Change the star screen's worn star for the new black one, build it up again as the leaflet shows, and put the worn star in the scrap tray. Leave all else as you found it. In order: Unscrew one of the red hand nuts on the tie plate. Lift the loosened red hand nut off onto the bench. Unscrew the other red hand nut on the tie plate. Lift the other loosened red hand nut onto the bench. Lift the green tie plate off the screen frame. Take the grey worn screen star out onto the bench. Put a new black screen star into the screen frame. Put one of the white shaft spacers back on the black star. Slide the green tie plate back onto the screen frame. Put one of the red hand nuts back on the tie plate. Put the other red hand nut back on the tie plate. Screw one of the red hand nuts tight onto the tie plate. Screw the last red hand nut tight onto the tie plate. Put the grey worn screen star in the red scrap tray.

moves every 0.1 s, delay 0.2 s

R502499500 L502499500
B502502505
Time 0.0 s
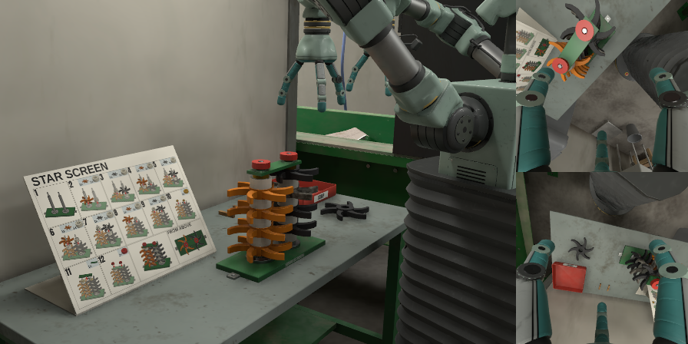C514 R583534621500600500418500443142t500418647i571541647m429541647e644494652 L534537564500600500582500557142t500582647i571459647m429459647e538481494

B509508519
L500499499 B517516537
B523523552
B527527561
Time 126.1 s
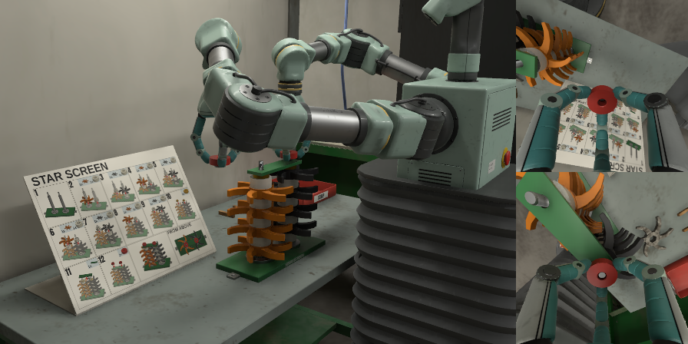C514 R522573589501600500546500589036t500474646i524512646m478513646e570509641 L481563534500600500521500402037t500527646i523487646m477487646e498532471

R502498501500584500500
R502498501501584500500
R502498500501583500500
R502498501501583500500
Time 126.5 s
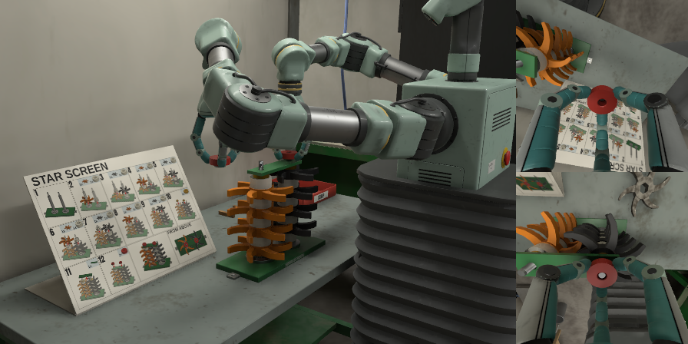C514 R521573590500600500598500519036t500474646i524512646m477513646e569512642 L481563534500600500521500402037t500527646i523487646m477487646e498532471

R502498501500583500500e496512501
R502498501500584500500
R502498501500584500500
R502498501500584500500
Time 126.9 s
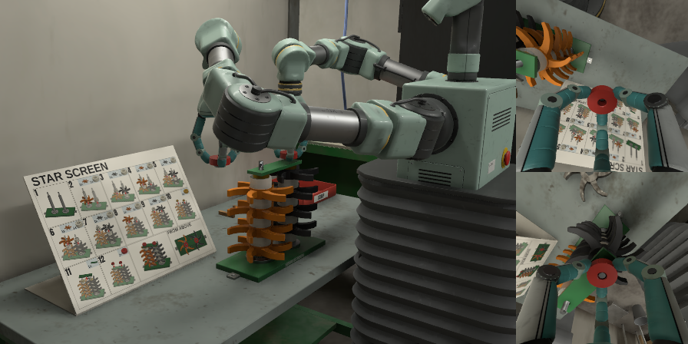C514 R521573590500600500576500435036t500474646i524513646m477513646e568515643 L481563534500600500521500402037t500527646i523487646m477487646e498532471

R502498500500583500500
R502498500500583500500
R502498500500583500500
R502498500500584499500i474488486e494517499
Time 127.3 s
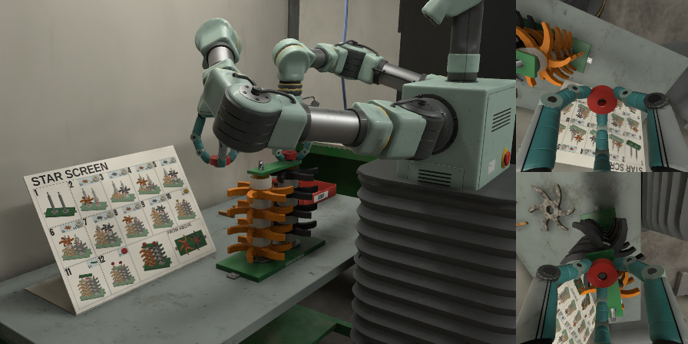C514 R521573590500600500497500400036t500475645i524513646m477513646e567518643 L482563534500600500521500402037t500527646i523487646m477487646e498532471

R502498500500580499500
R502498500500559500500
R502498500500534500500
hold
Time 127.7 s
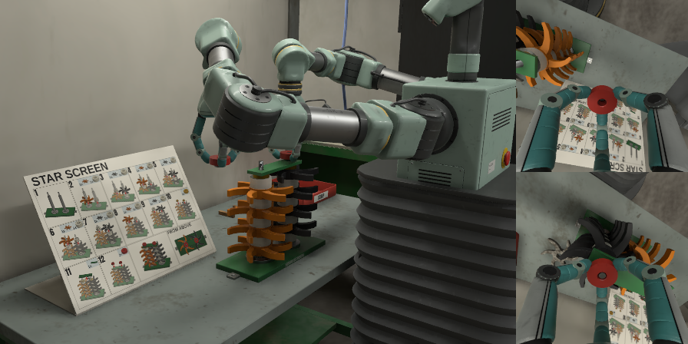C514 R522573590500600500423500436036t500475645i524513646m477513646e566523644 L481563534500600500521500402037t500527646i523487646m477487646e498532471

hold
hold
hold
R502497500500497500500t500514494i480490490m519489490
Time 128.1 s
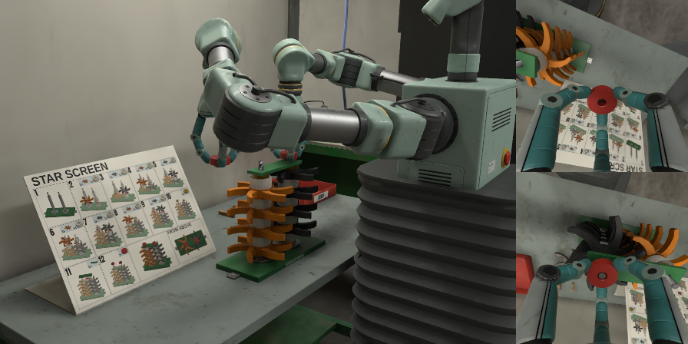C514 R522573590500600500416500446036t500475645i523513646m477513646e566523644 L482563534500600500521500402037t500527646i523487646m477487646e498532471

R502497500500490500500t500505499i493497498m507496498
R502498500500469500500t500499500i501500500m499500500
R502498500500447500500t500498500i502501500m499501500
R502498500500430500500t500497500i503501500m498502500
R501498500500421500500t500496500i504502500m498503500
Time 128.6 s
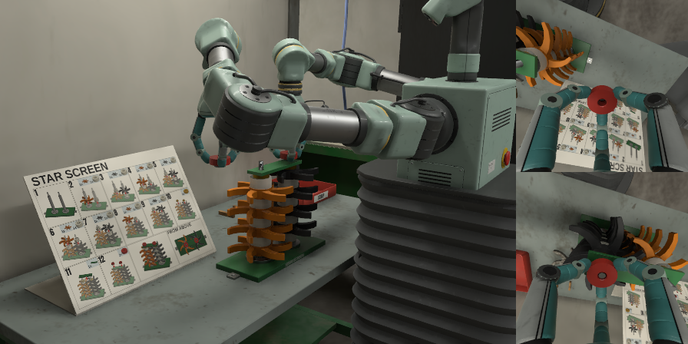C514 R522573590500600500422500438039t500473646i524514646m476513646e566523644 L481563534500600500521500402037t500527646i523487646m477487646e498532471

R501499500500418500500t500494500i504502500m496504500
R501499500499417500500t500495500i504502500 Lt501485493i482514490
R502499501499417500500
R502498501499417500500
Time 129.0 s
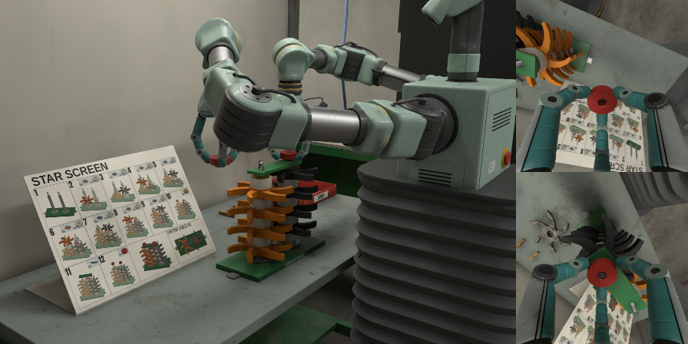C514 R522573590501600500500500400049t500467646i528516646m472516647e567517643 L482563534500600500521500402037t500527646i523487646m477487646e498532471

R502499501500417501500i501501500e502493498 Lt501483493i480515489m516510493
R502499500500417501500 Lt501481491i477516486m519511491
R502499500500417501500 Lt501479490i475517484m522513489
R502498500500417500500 Lt501479490
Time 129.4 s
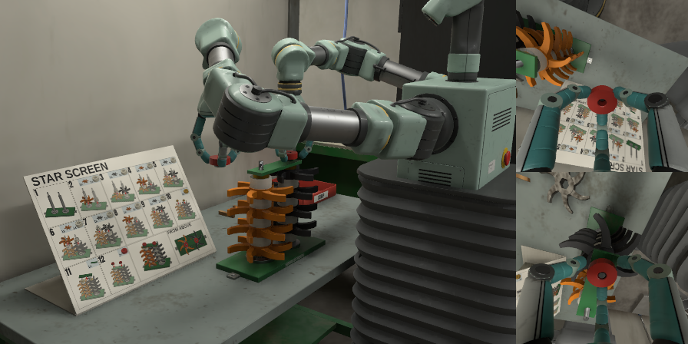C514 R521573590501600500571499429053t500465646i530517646m470517647e568514642 L482563534500600500521500402037t500527646i524487646m477487646e498532471

R502498500500416500500
R502499500500416500500 Lm521512490
R501499501499416500500
R502499500499417500500
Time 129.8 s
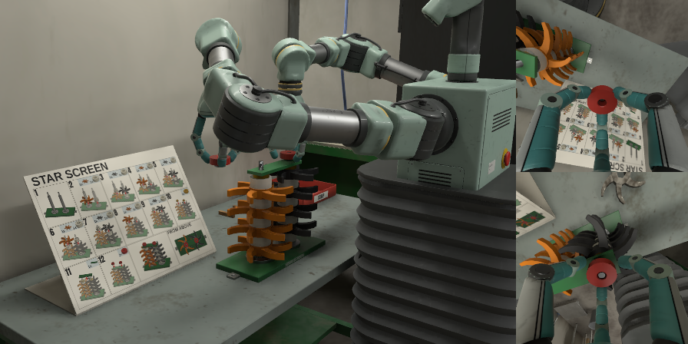C514 R522573590500600500597500523054t500465646i531517646m470517647e569511641 L482563534500600500521500402036t500526645i523487646m478488646e498532471

R501499501499417500500
R502498500500417500500
R501498500500417501500
R502499500500417500500
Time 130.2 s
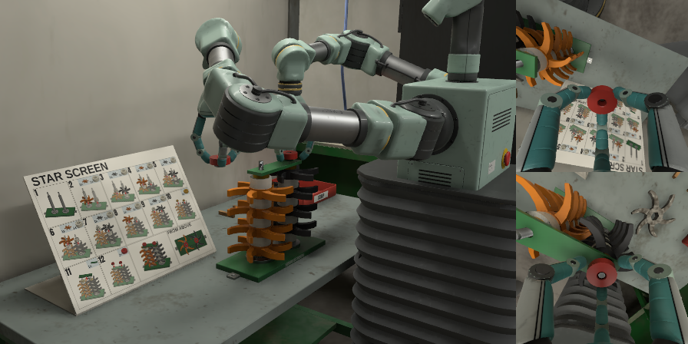C514 R522573590501600500543500590054t500465646i531517646m470517647e570508641 L482563534500600500521500402036t500526645i523487646m478487646e498532471

R502499500499417500500
R502499501499421500500t500503500i497498500m504498500
R502498500499445500500t500511500i490495500m510494500
R502499501500476500500i490495500m510494500e498504500
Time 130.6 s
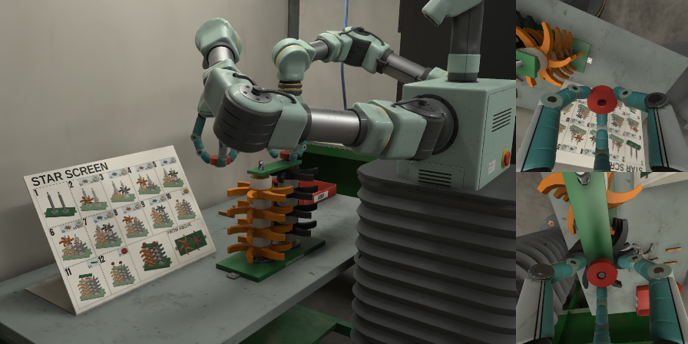C514 R522573590500600500467500594054t500465646i531517646m470517647e570507640 L482563534500600500521500402036t500526645i523487646m478487646e498532471

R501499500500516500500t500501500i498499500m503499499
R501499500500548500500t500506497i491494496m509495495
R501499500500569500500t500515493i481489490m519489489
R501499500500579500500t500521491i475486486m524484486
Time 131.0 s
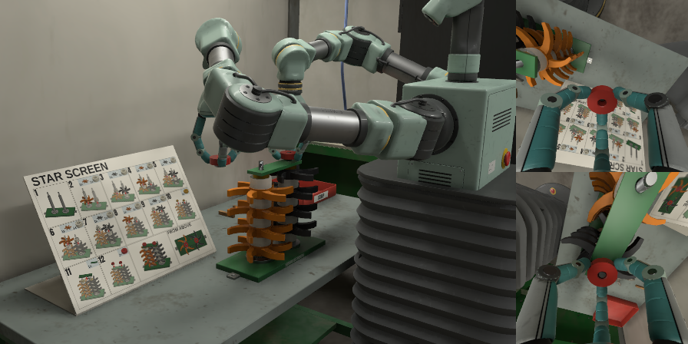C514 R522573590501600500432501574040t500472647i525514647m476514647e570507640 L482563534500600500521500402036t500526645i523487646m478487646e498532471

R502498500501582500500i477488488
R502498500501583500500t500519492m522484487
R502498500501583500500
R502498500501583500500m522483487e497508501
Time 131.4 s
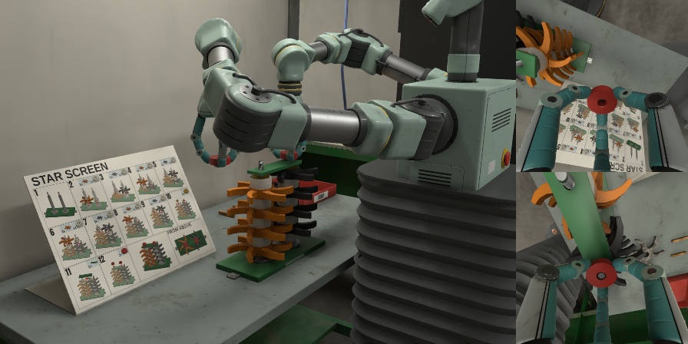C514 R521573590501600500514500599036t500473646i522512645m478514645e570509641 L482563534500600500521500402036t500526645i523487646m478487646e498532471

R502498500500584500500
R501498500500584500500
R501498500500584500500
R501498500501583500500
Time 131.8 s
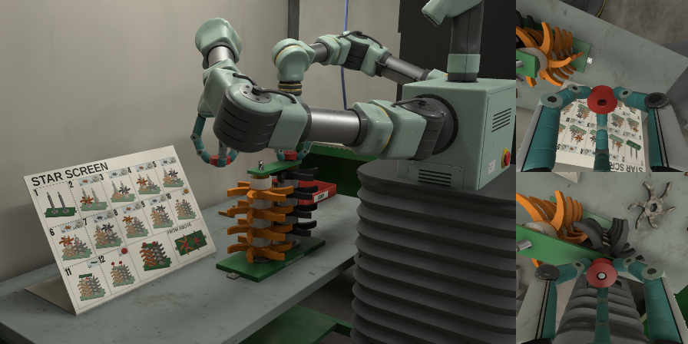C514 R522573590501600500580500560036t500473646i522513645m478514645e569510642 L482563534500600500521500402036t500526645i523487646m478487646e498532471

R501498500501583500500
R501498500501583500500e496510500
R501498501500584500500m521482487
R501498501500584500500
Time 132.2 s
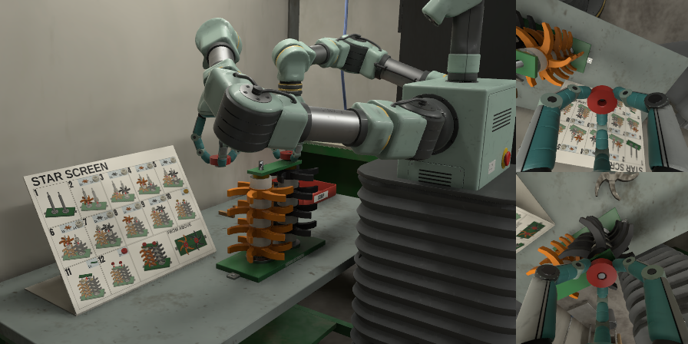C514 R522573590500600500593500464036t500473646i522513645m478514645e569513642 L482563534500600500521500402036t500526645i523487646m478487646e498532471

R501498501500584500500
R501498501500583500500
R501498501500583500500
R501498501500583500500e495516500
